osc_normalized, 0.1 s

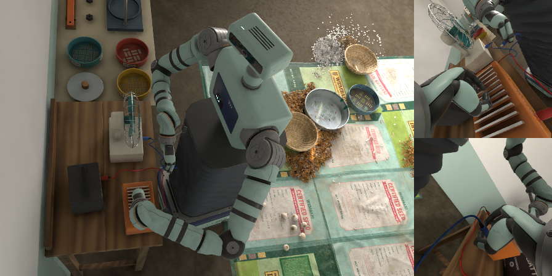R 300 66 78, 18 21 -96, 14 96 24, 1, tips 15 29 90, 15 48 91, 5 38 53. L 442 180 117, -4 2 -100, 0 100 2, 1, tips 15 -29 91, 16 -49 92, 6 -37 63. Base. Camera 609 563 1469, -32 -36 -87, -92 34 20

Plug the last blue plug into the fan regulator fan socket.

[0.041, 0.143, 0.013, -0.007, -0.011, -0.001, 1.00, 0.000, 0.000, 0.000, 0.000, 0.000, 0.000, 0.000, 0.000, 0.000, -0.001, 0.000, -0.021, 0.000, 0.000, 0.000, 0.97, 0.000, 0.000, 0.000, 0.000, 0.000, 0.000, 0.000, 0.000, 0.000, 0.000, 0.000, 0.000]
